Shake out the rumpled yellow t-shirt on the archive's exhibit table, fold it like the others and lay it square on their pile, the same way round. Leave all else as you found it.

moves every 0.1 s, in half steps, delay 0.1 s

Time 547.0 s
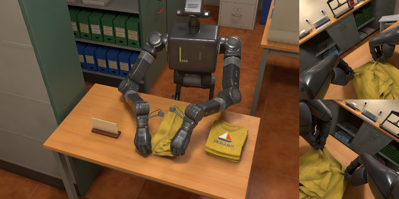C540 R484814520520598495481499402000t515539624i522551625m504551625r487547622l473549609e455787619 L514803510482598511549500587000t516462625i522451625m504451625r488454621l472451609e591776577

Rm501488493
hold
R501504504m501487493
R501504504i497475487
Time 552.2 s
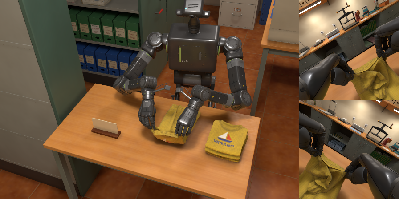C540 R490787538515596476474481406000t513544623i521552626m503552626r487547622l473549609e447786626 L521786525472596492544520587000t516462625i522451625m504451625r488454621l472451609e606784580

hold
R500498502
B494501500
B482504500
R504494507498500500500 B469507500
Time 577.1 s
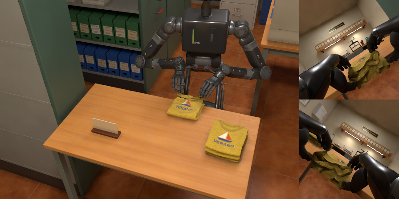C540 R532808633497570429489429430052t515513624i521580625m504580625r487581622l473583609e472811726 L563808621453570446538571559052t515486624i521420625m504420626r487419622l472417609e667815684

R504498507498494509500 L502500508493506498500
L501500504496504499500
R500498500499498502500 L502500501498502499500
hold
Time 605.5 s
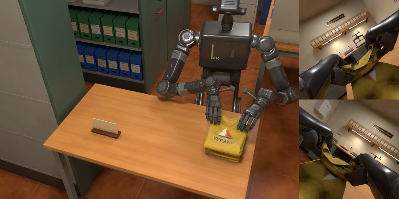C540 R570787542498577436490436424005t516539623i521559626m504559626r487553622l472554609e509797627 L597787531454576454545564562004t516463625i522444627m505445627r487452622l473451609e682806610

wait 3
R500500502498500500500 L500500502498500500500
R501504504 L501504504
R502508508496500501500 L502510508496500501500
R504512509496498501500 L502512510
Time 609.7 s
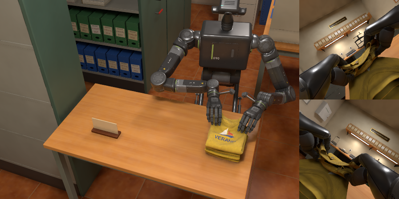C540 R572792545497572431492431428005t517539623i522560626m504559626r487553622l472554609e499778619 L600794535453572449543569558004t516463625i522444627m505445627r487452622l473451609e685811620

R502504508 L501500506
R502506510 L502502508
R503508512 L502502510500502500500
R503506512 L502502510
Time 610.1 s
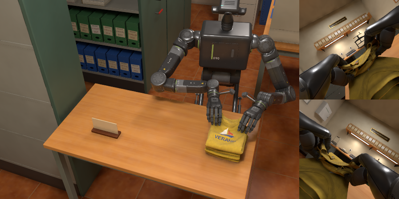C540 R572793546497572431492431428005t517539623i522560626m504559626r487553622l472554609e499779619 L600795536453572449543569558004t516463625i522444627m505445627r487452622l473451609e686811621

R505506511 L500502510498502500500
R505508511500502500500 L500502510
R503508512 L502502508
R503506512e502500500 L502502508
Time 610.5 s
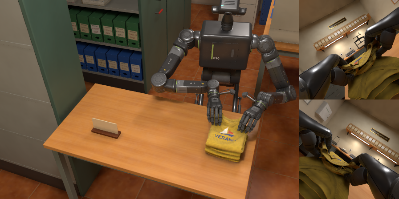C540 R573795548496572431492431428005t517539623i522560626m504559626r487553622l472554609e500780620 L600796537452572449543570557004t516463625i522444627m505445627r487452622l473451609e687811623

R502504510
R502502508 L501500506
R499502504502500500500 L501500504500502500500
hold
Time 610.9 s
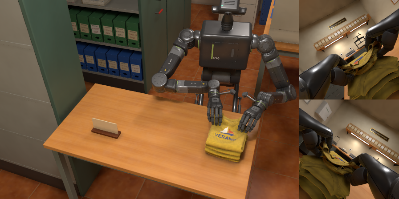C540 R574796550496572431492431429005t517539623i522560626m504559626r487553622l472554609e500780620 L601796538452572449543570557004t516463625i522444627m505445627r487452622l473451609e687811624

hold
L499498502
hold
Rt500516494i499488496m500495498r501500500l500501500 Lt501479492i498514495m500508496r500499500l499498500
R500496500t499504498i499497498m500501499r500507500l499507501 L498496500t500492496i499503497m499499497r500491501l498491501
R500494498t499491500i499506499m500507499r500509499l500513500 L498492499t499507499i500489499m499489498r500486500l499484501
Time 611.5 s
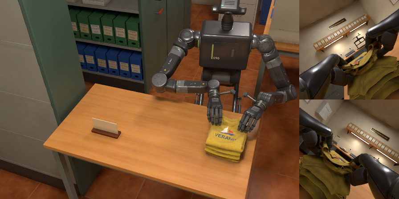C540 R574796550496572431492431428006t517539624i521560626m504560626r488555622l472556609e500780620 L601796538452572449544570557005t516463625i521443627m504444627r487449622l472448610e688811623

R499492496t498486501i500509500m500509500r500512499l501514500 L495492497t499512500i500487499m500487499r500485500l500483500
R499490496t499485501i500509500m500509500r500510500 L495492497t499514501i500489499m500488500r501491499
R500490498t499491501i500505500m500504500r500507501l501505500 L496492499m500495500r501491500l501494499
R500490498t500497500 L498490499t500504500i500499500m500499500l501495499
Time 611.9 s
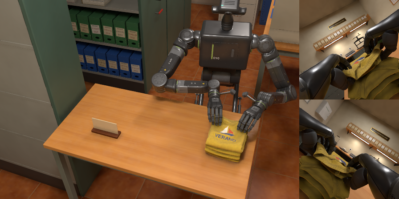C540 R574795548496572431492431428030t515524624i521569625m504570625r487568621l473570609e500780619 L600795537452572449544570557030t515475625i521430625m504430625r488434622l472432610e687811622

R498492499 L498492499i500501500r500496500
R497492497t500501500 L498492499t500499500l500498500
R497492497 L496492499
Ri500499500 L496492499
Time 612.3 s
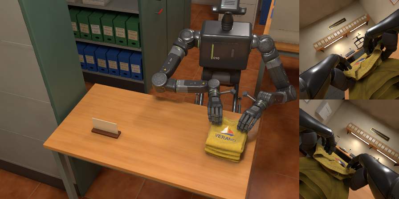C540 R573794548496572431492431428030t515524624i521569625m504569625r487569622l473571609e500779619 L600794536452572449544570557031t515476624i521431625m504431625r488430622l472428609e686810621

R500496500
hold
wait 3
R501496506t500495500i500506500m500505500r500506500l500506500 L501496506t500505500i500495500m500495500r500495500l500495500
R502492510 L502492510
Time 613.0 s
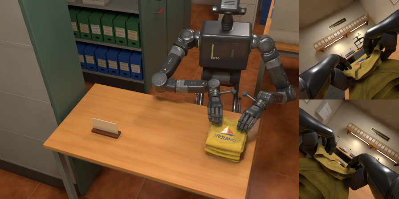C540 R573794547496572431492431428031t515524625i521570625m504570625r487570622l473572609e500779619 L599794536452572449544570557032t515476625i521430625m504430626r488429622l472428609e686810621

R506490515 L506490515
R507490519i500501500 L507490519
R507492521 L509492520
R506494523 L510494522
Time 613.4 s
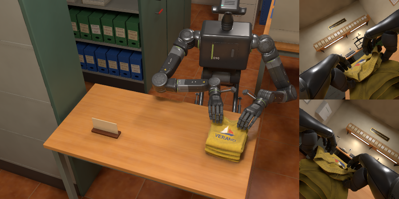C540 R575792550496572431492431428040t515519625i521574625m504574625r487575622l473577609e501779619 L601792539452572449544570557040t515481625i521426625m504426626r488425622l472424609e688811622

R506496525e503500497 L510496524501500498500
R507498527502500500500 L510496524
R509496527 L512496524502500500500
R507498527502500500500 L512498524
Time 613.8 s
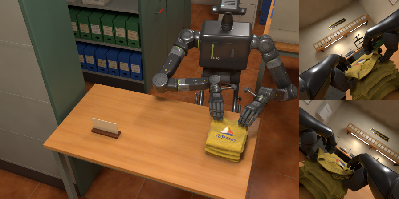C540 R576792555496573432492432427040t515519625i521574625m504574625r487575622l473577609e501780618 L603792544452572450544569558040t515481625i521426625m504426626r488425622l472424609e690811625

R507496527502500500500 L512498526502500500500
R505498528 L512496526
R505496528501500498500 L512496524501500498500
R505498528 L512496524502500500500
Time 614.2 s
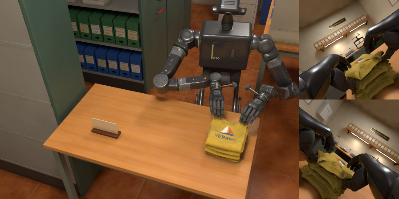C540 R577792560497574433491433427040t515519625i521574625m504574625r487575622l473577609e502782619 L606792548453573451544568558040t515481625i521426625m504426626r488425622l472424609e693810629

R506496525502500500500e505500497 L512498524504500499500
R506498525504500499500e505498495 L512498524
R504496526 L511498522
R504498524 L511498520501500498500
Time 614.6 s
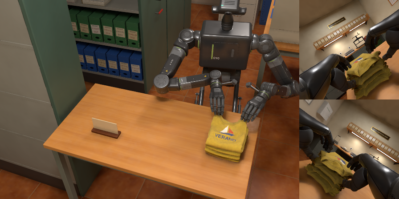C540 R579791565498575434491434425040t515519625i521574625m504574625r487575622l473577609e503782619 L608792552453574452545567560040t515481625i521426625m504426626r488425622l472424609e696810632

R503498520502500500500 L510496516
R501498514 L507498511502500500500
R500498508 L501498506
hold
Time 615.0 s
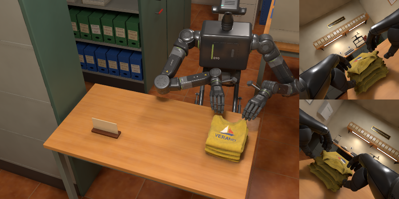C540 R579791568498576435491435425040t515519625i521574625m504574625r487575622l473577609e504783619 L610792554454575453545566560040t515481625i521426625m504426626r488425622l472424609e698809633

hold
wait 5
Rt505502500i500504500m500501500
Rt529517498i501520500m500513503r500505500l499501500
Rt549538485i503542493m500538501r499524501l497508499
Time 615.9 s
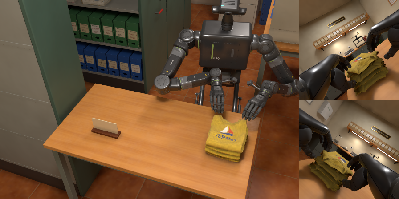C540 R579791568498576435491435425041t524523625i521580626m504577626r487576622l473577609e504783619 L610792555453575453545566560040t515481625i521426625m504426626r488425622l472424609e698809633

Rt547556468i505557478m500560490r497545494l493520495
Rt520563456i504544477m500558479r496557480l490534485
Rt490552462i503524482m500535482r496543477l491535480
Rt489528478i501509492r498523483l495522485
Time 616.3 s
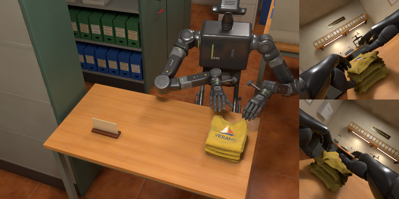C540 R579791568498576435491435425039t571584589i526635605m504640614r484629612l464604601e504783619 L610792555453575453545566560040t515481625i521426625m504426626r488425622l472424609e698809633

Rt489513490i501506493m501509492r499509491
Rt495504497m501507493r500504496l499505494
R500498498500502500500t496502500 L502496501t500504500i500495500m500496500r500495500l500495500
R500496492501504498500r500501499 L510492500502502501500t500510500i500490500m500490500r500490500l501492500
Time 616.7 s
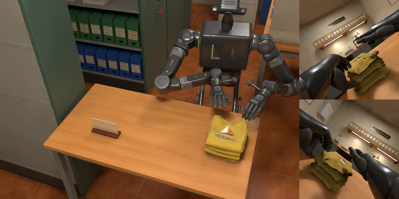C540 R579791568498576435491435425028t556604573i527643597m505652603r482644598l461621587e504783619 L610792555453575453545566560040t515481625i521426625m504426626r488425622l472424609e698809633

R500494482503508495500 L524486496t500515500i500485500m500485500r500485500l501488500
R501492471504510493500t500499500 L537480493505504503500t500518500i500483500m500483500r500483500l501487498
R503492462504514493500t501500500 L547476491505504505500t500518499i500484500m500482499r500485500l500487496
R504494456504514493500t500500501e528496481 L551474490506506507500t500517498i500484498m500483499r500486500l499487494
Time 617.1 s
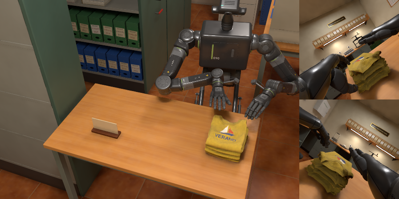C540 R579791563497577436484437424029t555604574i527643597m505653602r482645598l460623585e506783617 L615789554451575455545565561075t515498625i521408626m504408626r488407622l473408608e703805633

R505496452505512495500e528492481 L551476488503508503500i500489499m500488500l499489495
R504496450506508499500t499500500e522488482 L548476484500510498500r500492500
R506498447507504502500e522486482 L544476479497512495500
R508502447507502504500e522486482 L543478473494514493500
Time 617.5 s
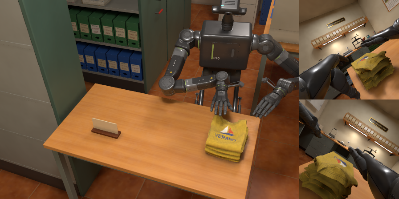C540 R581790552493580441477441423030t557603574i527643597m505653602r482645598l460623585e512781613 L626784550448575460549565558096t515512623i521394624m504393626r487393622l472396602e719787632

R507506445508502506500e524486482 L543478467494516493500
R509508444508502506500t498501500e527488483 L542480461494514493500
R509510444507502504500t499501500e529488483 L539480458492512494500
R509512444507502504500t501500500 L535480457492512494500
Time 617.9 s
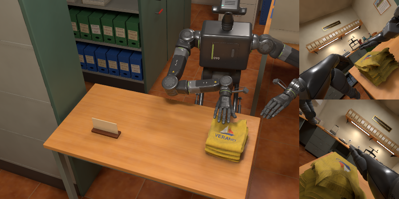C540 R583793541489583446479445420029t555604574i527643597m505653602r482645598l460623585e517779610 L634781543448576461557565551096t515512623i521394624m504393626r487393622l472396602e725772629

R509510453505502503500t501500500 L526484463495512495500
R508508463505500503500 L518486471497510495500
R505504478 L510492483497506497500
L504494493
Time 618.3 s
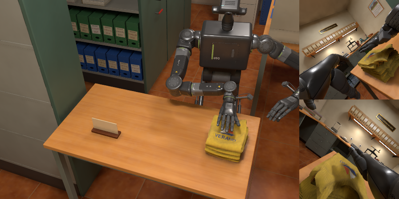C540 R584795534487585449479447418029t556604574i527643597m505653602r482645598l460623585e521778608 L639779536448577463562564545096t515512623i521394624m504393626r487393622l472396602e722775626

Rt501499500
hold
R499500502t499500500
Rt499500500
